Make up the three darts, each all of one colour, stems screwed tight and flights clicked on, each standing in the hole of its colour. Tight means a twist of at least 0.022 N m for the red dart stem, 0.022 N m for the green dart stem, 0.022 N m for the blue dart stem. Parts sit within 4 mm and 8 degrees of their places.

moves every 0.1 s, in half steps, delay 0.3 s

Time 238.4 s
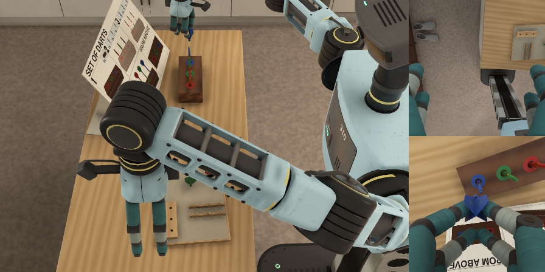C551 R482758566500600503469503405004t519489631i519509631m481506630r481493631e551700538 L475667344502600499496501600112t519566631i519434631m481434631r481566631e543651334

R501508493i502494498
R501502496502500501500i502494498
Ri502494498
R503498497i502494498
Ri502494497
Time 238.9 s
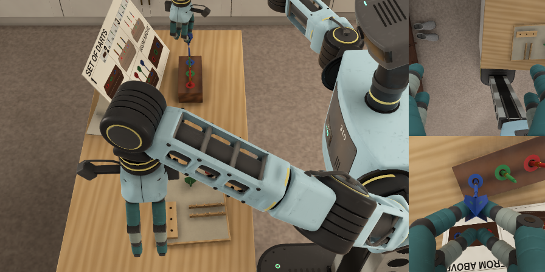C551 R481761564499600506469505405004t519489631i519509631m481506630r481493631e552701539 L475667344502600499496501600112t519566631i519434631m481434631r481566631e543651334

Ri502494497
Ri502494497
Ri502494498
R501498496i503494498
R502496494i503494498
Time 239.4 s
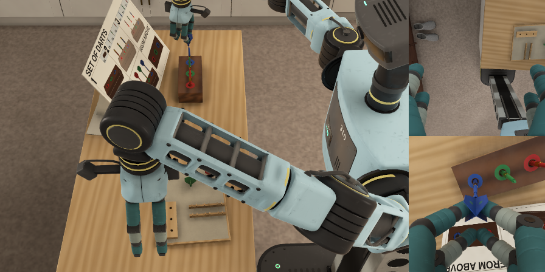C551 R481761564499600506469505405004t519489631i519509631m481506630r481493631e552701539 L475667344502600499496501600112t519566631i519434631m481434631r481566631e543651334

Ri503494498
Ri503494498
Ri503494498
Ri503494498
Ri503494497
